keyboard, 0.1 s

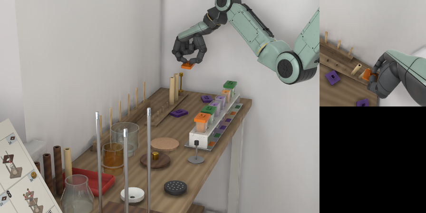R 107 531 1838, -3 100 0, -89 -3 45, 1, tips 23 41 128, 24 69 130, 8 54 78, -14 51 69. Base. Camera 681, 0 35 94, 100 -1 0

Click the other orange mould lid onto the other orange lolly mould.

> d11 f1 s9 x1
